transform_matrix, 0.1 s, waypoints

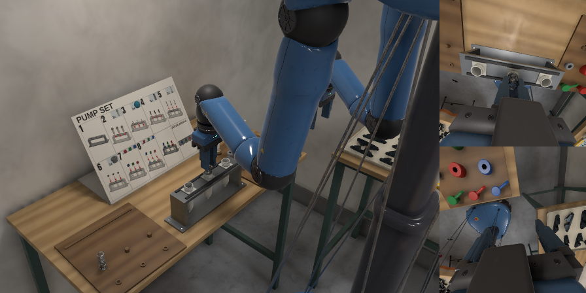R 300 -350 981, 0 0 -100, 0 -100 0, 94. L 430 81 957, 0 0 -100, 0 -100 0, 19. Base. Camera -261 859 1710, 53 -64 -55, -76 -65 2
right matrix: 1.000 0.000 0.000 0.300 0.000 -1.000 0.000 -0.350 0.000 0.000 -1.000 0.981; gripper: 0.094
left matrix: 1.000 -0.004 0.001 0.430 -0.004 -1.000 -0.001 0.081 0.001 0.001 -1.000 0.957; gripper: 0.019
base: 0.000 0.000 0.000

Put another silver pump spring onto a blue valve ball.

right matrix: 1.000 0.000 0.000 0.300 0.000 -1.000 0.000 -0.350 0.000 0.000 -1.000 0.982
left matrix: 1.000 -0.004 0.006 0.430 -0.004 -1.000 0.001 0.081 0.006 -0.001 -1.000 0.952; gripper: 0.016
